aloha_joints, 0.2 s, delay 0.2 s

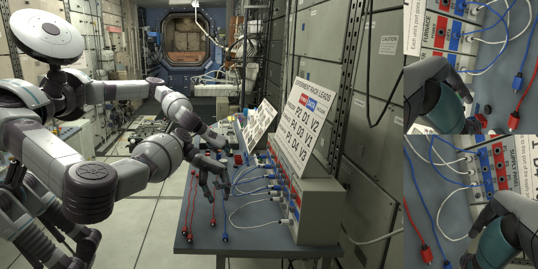R joints 103 39 -88 113 24 -93 41, 760 -152 111, 21 -60 -77, 95 33 1, 19, tips 21 30 153, 23 85 155, 9 55 93. L joints 113 53 -100 114 28 -72 37, 782 277 111, 27 58 -77, -90 43 0, 19, tips 21 -31 153, 23 -85 155, 9 -55 93. Torso joints 425. Base. Camera 746 -1047 653, -5 95 -32, 100 5 -1
[1.974, 0.933, -1.744, 1.983, 0.489, -1.258, 0.644, 0.16, 0.021, -0.031, 0.153, 0.023, -0.085, 0.155, 0.009, -0.055, 0.093, 1.795, 0.684, -1.536, 1.977, 0.412, -1.618, 0.721, 0.16, 0.021, 0.030, 0.153, 0.023, 0.085, 0.155, 0.009, 0.055, 0.093, 0.425, 0.000, 0.000, 0.000]

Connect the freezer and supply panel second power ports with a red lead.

[1.929, 0.855, -1.751, 1.930, 0.477, -1.484, 0.850, 0.16, 0.021, -0.031, 0.153, 0.022, -0.085, 0.154, 0.009, -0.055, 0.092, 1.751, 0.599, -1.535, 1.888, 0.419, -1.835, 0.904, 0.16, 0.021, 0.030, 0.153, 0.022, 0.085, 0.155, 0.009, 0.055, 0.093, 0.424, 0.000, 0.000, 0.000]
